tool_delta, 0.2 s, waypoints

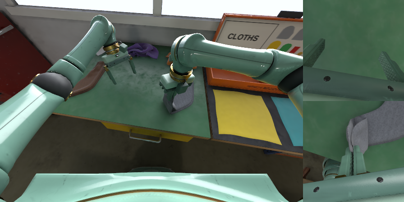R 81 384 266, -9 100 -4, 91 10 39, 3. L -137 403 409, 26 91 -33, -77 -1 -64, 109. Base. Head 0 57. Camera 1280, 0 84 54, 100 0 0

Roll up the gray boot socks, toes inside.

R500482502517500500497 L500500500 B500500500 E501500
